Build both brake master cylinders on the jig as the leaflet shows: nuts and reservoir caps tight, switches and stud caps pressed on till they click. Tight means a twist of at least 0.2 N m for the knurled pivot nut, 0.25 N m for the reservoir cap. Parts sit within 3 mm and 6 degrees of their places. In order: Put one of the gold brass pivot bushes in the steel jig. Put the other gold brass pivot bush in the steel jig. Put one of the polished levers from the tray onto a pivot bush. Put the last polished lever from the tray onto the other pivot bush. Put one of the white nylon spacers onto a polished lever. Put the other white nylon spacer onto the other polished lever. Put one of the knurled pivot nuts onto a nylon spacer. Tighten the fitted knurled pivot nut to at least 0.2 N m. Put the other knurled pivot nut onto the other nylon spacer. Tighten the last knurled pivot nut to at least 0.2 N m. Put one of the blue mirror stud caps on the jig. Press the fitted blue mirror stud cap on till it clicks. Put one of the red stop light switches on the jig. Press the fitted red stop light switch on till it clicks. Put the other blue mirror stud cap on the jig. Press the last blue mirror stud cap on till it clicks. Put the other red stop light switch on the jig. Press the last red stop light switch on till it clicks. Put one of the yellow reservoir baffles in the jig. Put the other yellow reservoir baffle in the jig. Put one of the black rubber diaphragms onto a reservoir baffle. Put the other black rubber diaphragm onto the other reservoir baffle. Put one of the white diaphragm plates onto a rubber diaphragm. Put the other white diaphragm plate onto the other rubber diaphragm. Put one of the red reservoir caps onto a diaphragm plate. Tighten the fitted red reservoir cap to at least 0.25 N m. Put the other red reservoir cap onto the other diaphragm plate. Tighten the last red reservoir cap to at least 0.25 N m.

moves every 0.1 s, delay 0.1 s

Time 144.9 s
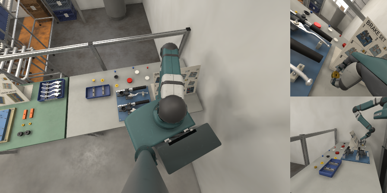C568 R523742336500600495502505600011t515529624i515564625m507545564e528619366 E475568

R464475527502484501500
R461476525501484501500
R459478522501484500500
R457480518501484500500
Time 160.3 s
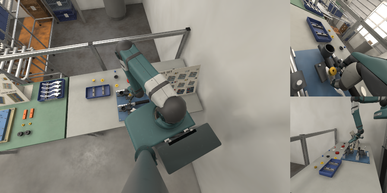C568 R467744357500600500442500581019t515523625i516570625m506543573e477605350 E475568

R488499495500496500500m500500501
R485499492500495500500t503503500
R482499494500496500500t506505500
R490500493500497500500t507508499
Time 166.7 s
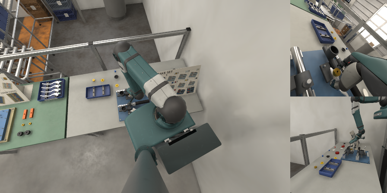C568 R470744352500600500442500581021t515523624i515576626m506543574e476607350 E475568

R492500516i501493499
R485501517500499499500i500498500
R486501512500498500500i500501500
R487500501500497500500
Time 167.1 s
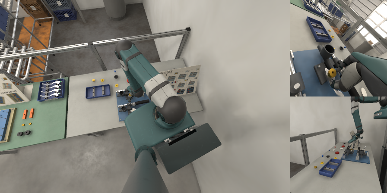C568 R466745358500600499442501581020t514521624i515569625m506543574e476605350 E475568

R487499493500496500500
R484500492500495500500t504505500
R483500494501495500500t506507500
R494500491t507510500
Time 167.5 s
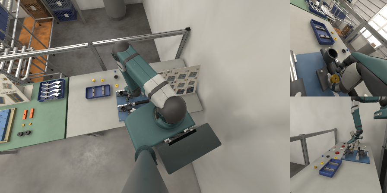C568 R461745355501600499437501577026t512515625i515570625m506543574e472605347 E475568

R507500485t504512499
R515500484500501501500
R515500487500502500500t499500500
R514500498500503500500t498497500
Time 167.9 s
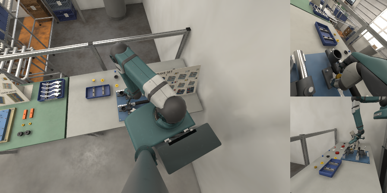C568 R464745349500600500436500577015t517527624i515570625m506543574e471607347 E475568

R513501507500505500500i500499500
R517501508499506500500i499495500
R518501506499505500500t499499500
R507500510500503499500i500490499
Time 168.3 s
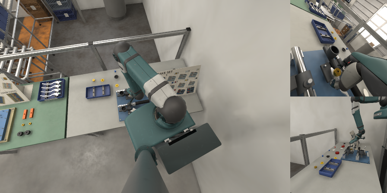C568 R470745351499600500441500581021t516524624i515577626m506543574e476607350 E475568

R493500516i501491499
R486500517500499500500i500496499
R486500512500498500500i500501500
R487499502500497500500i500503500
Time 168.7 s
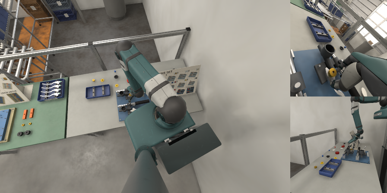C568 R467745357500600500442500581017t515523624i515567625m506543574e476606350 E475568

R487499493500496500500
R484499492500495500500t504504500
R483499494500495500500t506506500
R494498491t507509499
